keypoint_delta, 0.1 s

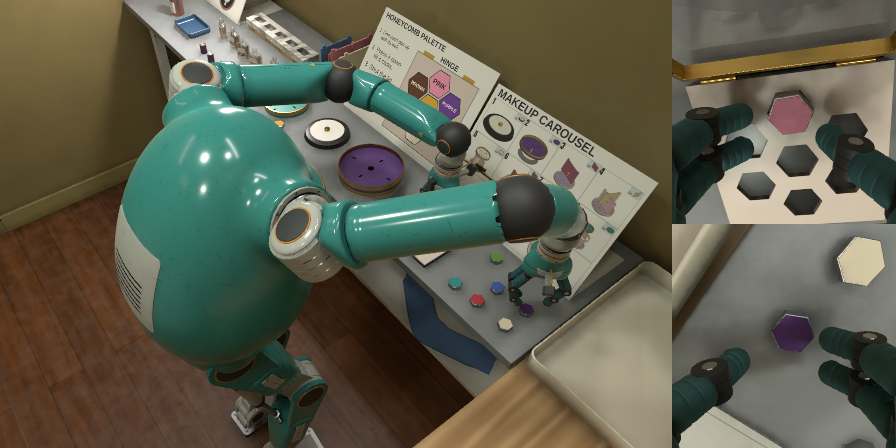R 401 1006 727, -1 100 0, -98 -1 18, 42, tips 0 -30 145, 12 29 146, -12 29 146. L 231 1003 965, -1 100 4, 44 4 -90, 38, tips 0 28 146, 12 -27 147, -12 -26 146. Base. Camera 1850, -1 73 68, 100 1 0

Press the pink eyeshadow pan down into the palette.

R500500500504500499496500501t500500500i500500500m500500500 L499497509492501513496497505t500500500i500500500m500500500
